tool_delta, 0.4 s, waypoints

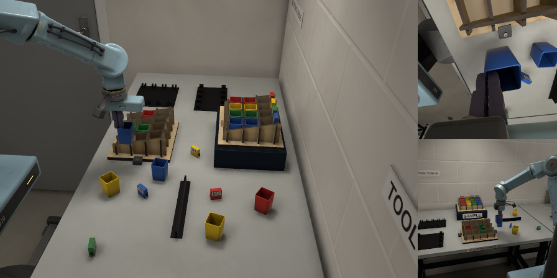R -251 581 952, 0 100 0, 100 0 -6, 2. Base. Camera 731, 1 55 83, 100 -2 0

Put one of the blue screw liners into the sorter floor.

R569522508499501500498 B500500500
